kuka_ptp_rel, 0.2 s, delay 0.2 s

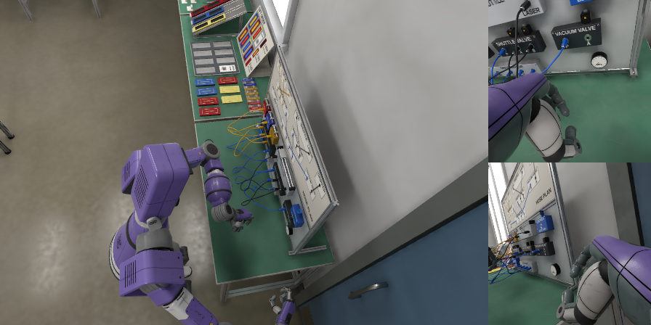R joints 59 46 -80 37 1 76 102, 475 -264 120, -10 86 -50, 80 37 47, 12, tips 18 28 106, 18 66 108, 6 43 74, -10 40 66. L joints 69 34 -89 125 24 -96 124, 385 42 134, 6 -27 -96, -86 -50 8, 9, tips 18 -30 106, 18 -64 108, 6 -43 74, -10 -40 66. Torso joints 525. Base. Camera 167 -446 1576, 17 50 -85, 98 -19 8

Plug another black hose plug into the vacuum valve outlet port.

R: PTP_REL {A1 -0.02, A2 0.10, A3 0.01, A4 0.21, A5 0.01, A6 -0.11, A7 -0.02}
R: GRIP(12.0)
L: PTP_REL {A1 -1.02, A2 4.39, A3 -3.18, A4 3.80, A5 -4.31, A6 4.36, A7 -3.95}
